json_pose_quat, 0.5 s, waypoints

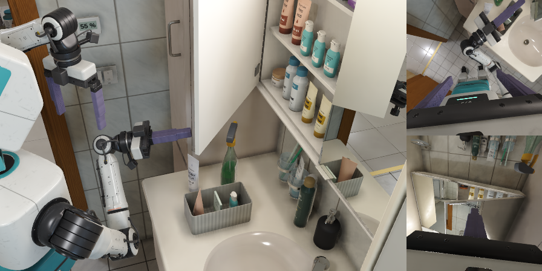R 513 -258 389, 49 -86 17, 87 49 0, 0. L 300 -58 518, 0 0 -100, 0 -100 0, 128. Camera -333 -760 1170, 69 36 -63, 47 -88 0
{"right": {"position": [0.513, -0.258, 0.389], "rotation": [0.661, 0.322, 0.557, -0.386], "gripper": 0.000}, "left": {"position": [0.300, -0.058, 0.518], "rotation": [0.000, 1.000, 0.000, 0.000], "gripper": 0.128}}

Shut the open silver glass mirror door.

{"right": {"position": [0.512, -0.277, 0.423], "rotation": [0.671, 0.317, 0.545, -0.391]}, "left": {"position": [0.299, -0.058, 0.518]}}
